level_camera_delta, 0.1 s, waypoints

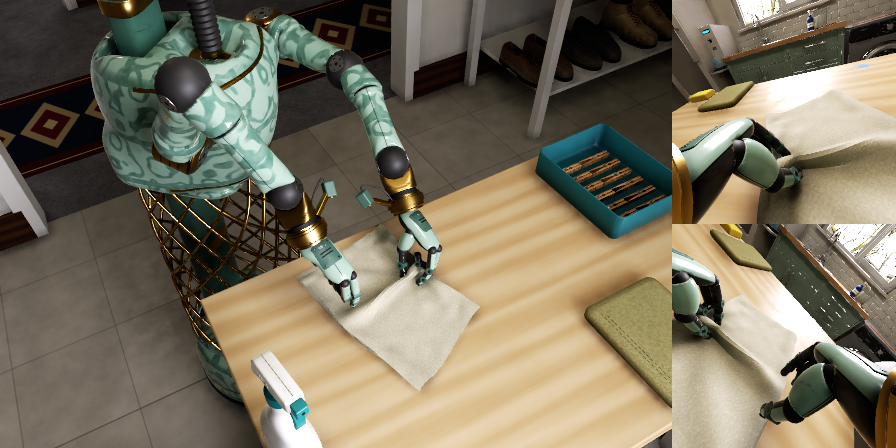R -37 792 583, 5 100 8, 60 3 -80, 28, tips 12 12 105, 12 68 106, 5 37 62. L 83 835 641, -27 88 -40, -83 1 56, 8, tips 15 -25 104, 13 -55 105, 5 -36 61. Camera 1626, -4 73 68, 100 6 0

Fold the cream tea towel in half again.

R510499491503494495506t500496500i500503500m500500500 L500504500501499500502t498502500i499498501m500500500
